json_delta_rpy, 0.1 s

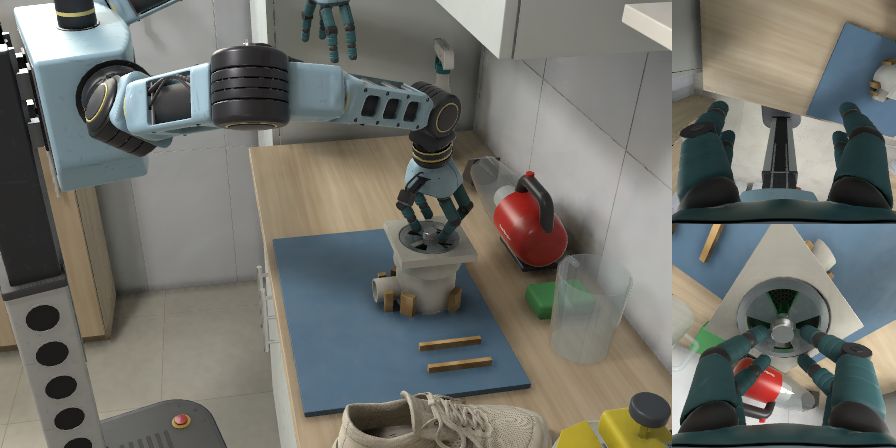R 510 -398 154, 18 10 -98, -48 87 0, 32, tips 19 -24 131, 19 24 131, -19 23 131, -19 -24 131. L 493 -22 346, 0 0 -100, 0 -100 0, 112, tips 19 66 131, 19 -66 131, -19 -66 131, -19 66 131. Camera -80 -1257 790, 37 77 -53, 90 -43 0

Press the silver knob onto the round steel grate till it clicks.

{"right": {"position": {"x": -0.3, "y": -0.2, "z": 6.9}}}
